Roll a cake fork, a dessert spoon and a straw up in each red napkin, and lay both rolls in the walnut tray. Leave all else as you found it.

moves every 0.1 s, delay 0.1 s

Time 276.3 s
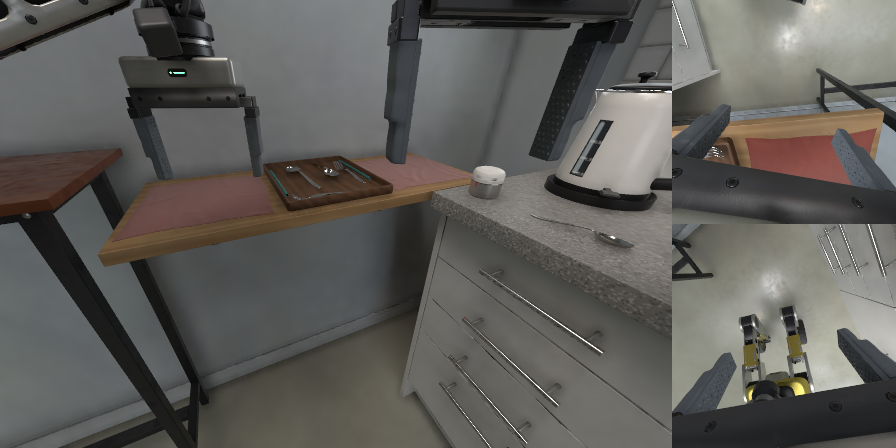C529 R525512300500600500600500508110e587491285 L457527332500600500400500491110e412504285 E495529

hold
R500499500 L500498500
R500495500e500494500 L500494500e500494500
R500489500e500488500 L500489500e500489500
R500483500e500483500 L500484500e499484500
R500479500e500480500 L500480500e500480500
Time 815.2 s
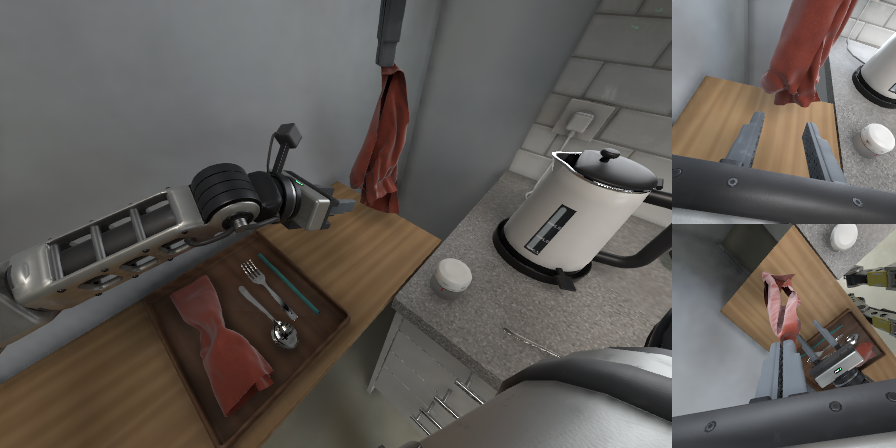C545 R516523354497600499524500403002e571486309 L501572340561551561571500430043e407557269 E478545

hold
hold
hold
hold
hold
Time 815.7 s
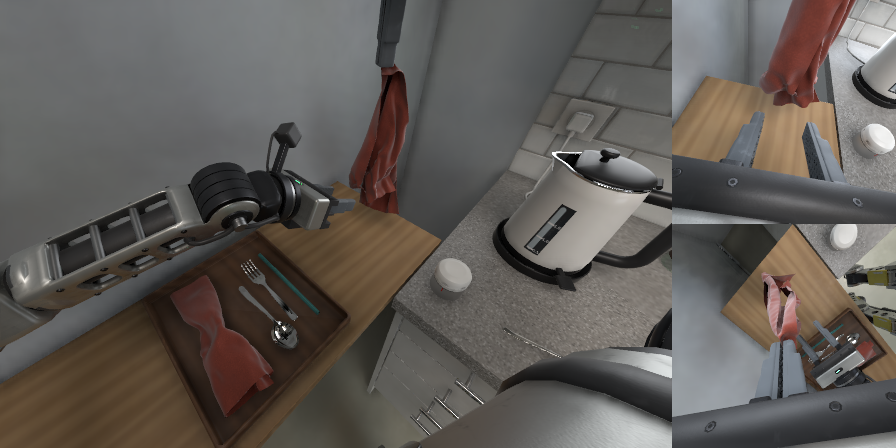C545 R516523354497600499524500403002e571486309 L501572340561551561571500430043e407557269 E478545

hold
hold
hold
hold
hold
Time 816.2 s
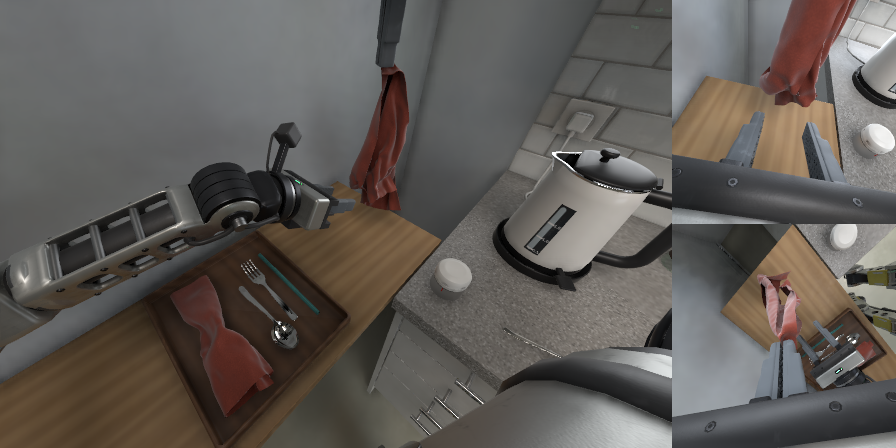C545 R516523354497600499524500403002e571486309 L501572340561551561571500430043e407557269 E478545

hold
hold
hold
hold
hold
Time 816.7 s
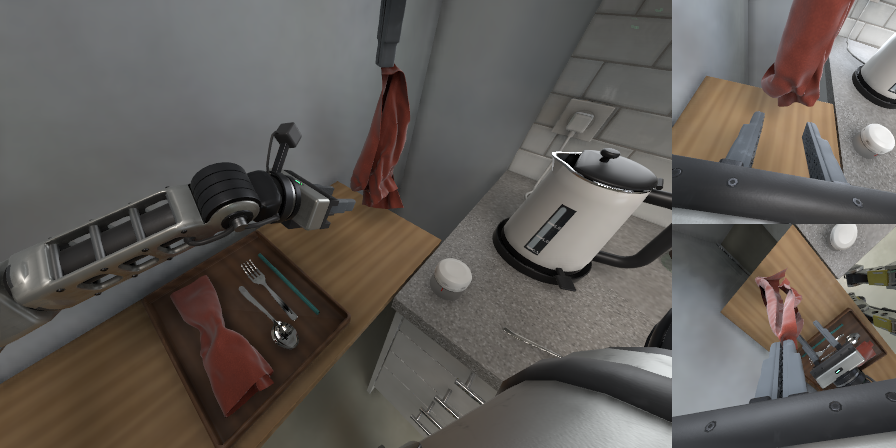C545 R516523354497600499524500403002e571486309 L501572340561551561571500430043e407557269 E478545

hold
hold
hold
hold
hold
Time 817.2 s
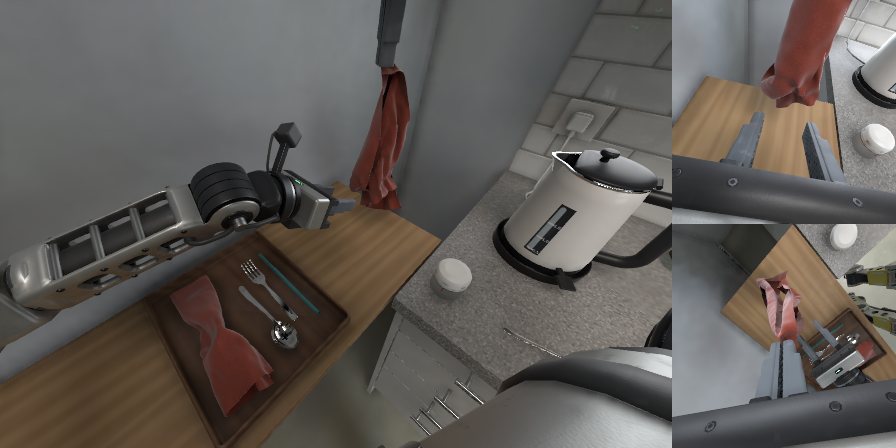C545 R516523354497600499524500403002e571486309 L501572340561551561571500430043e407557269 E478545

hold
hold
hold
hold
hold
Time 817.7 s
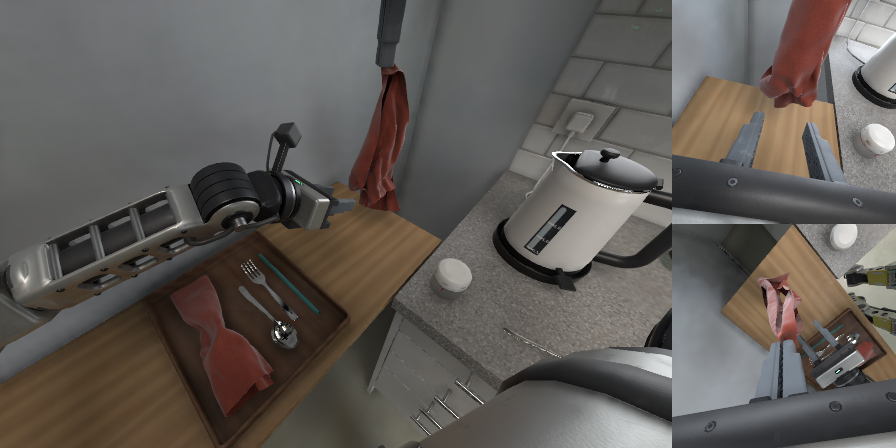C545 R516523354497600499524500403002e571486309 L501572340561551561571500430043e407557269 E478545

hold
hold
hold
hold
hold
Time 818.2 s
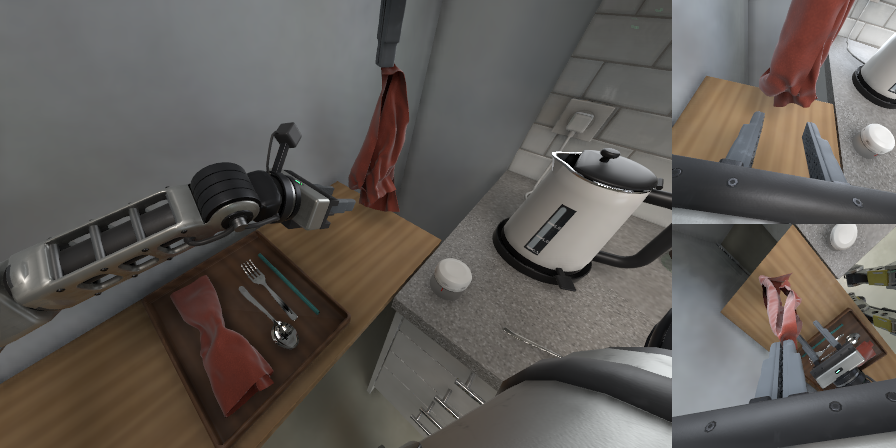C545 R516523354497600499524500403002e571486309 L501572340561551561571500430043e407557269 E478545

hold
hold
hold
hold
hold
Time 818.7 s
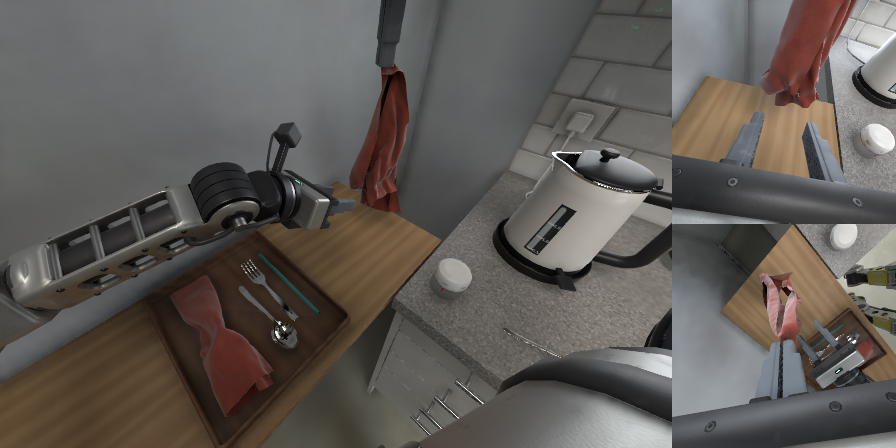C545 R516523354497600499524500403002e571486309 L501572340561551561571500430043e407557269 E478545

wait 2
R500500500500502500500
R500500500500505500500 L501501500
R500499500500507500500 L500501499
R500499500500510500500 L500501499
R500499500500512500500 L500501500
R501499500500512500500 L500502501
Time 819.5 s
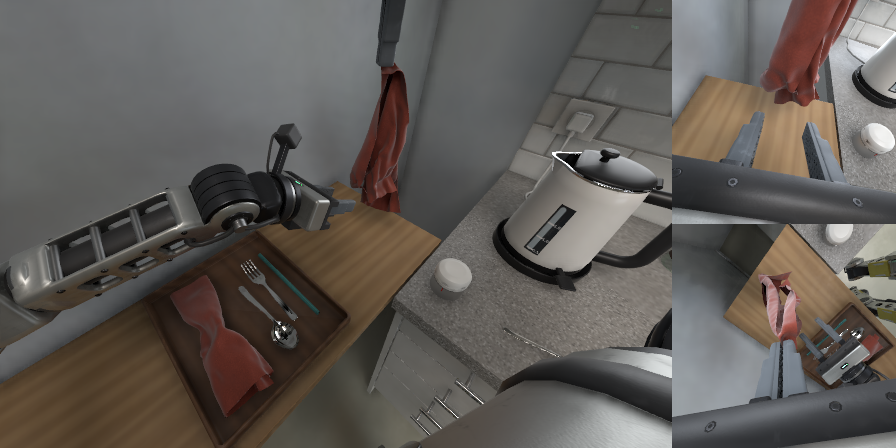C545 R516523354497600500511500401002e571485309 L501573340561551561571500430043e407558269 E478545

R501499500500513500500 L500502500
R500498500500513500500 L500502500
R499498500500513500500e499494496 L500502500
R499499500500513500500 L500502500
R500499500500513500500 L500502500501500500500
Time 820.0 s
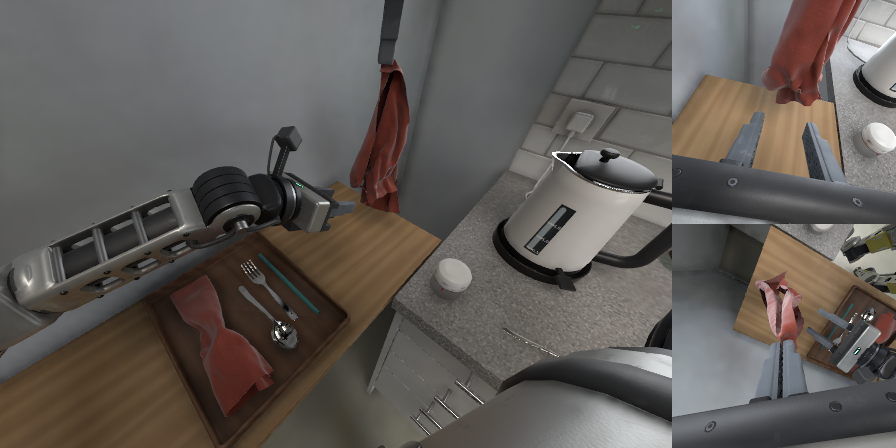C545 R516522354497600500487500401002e570483308 L501574340561551561571500430043e407558269 E478545

R500499500500513500500 L500502500
R500499500500513500500 L500501499
R500498500500513500500 L500501499
R500498500500513500500
R500499501500513500500 L500501500
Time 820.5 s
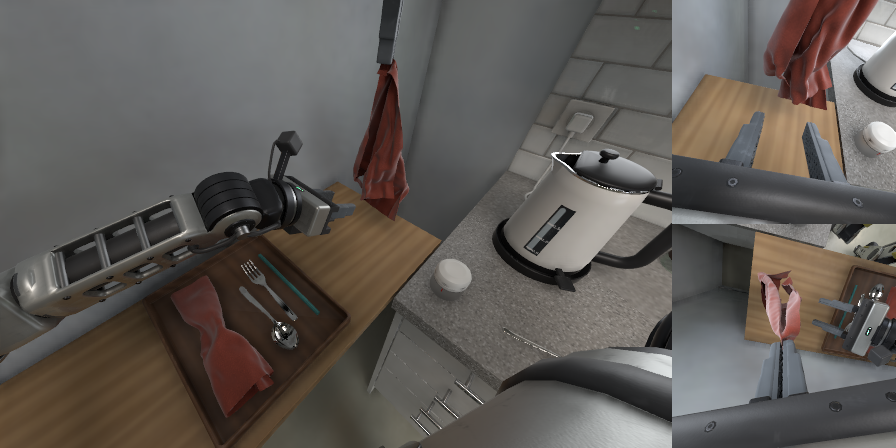C545 R516522354497600501463500407002e570482307 L501575340561550562571500430043e407559269 E478545

R500499501500513500500 L500501500
R500499501500513500500 L500502500
R499499500501513500500 L500502500
R499499500501513500500 L500502499
R500499500500513500500e500502501 L500502499
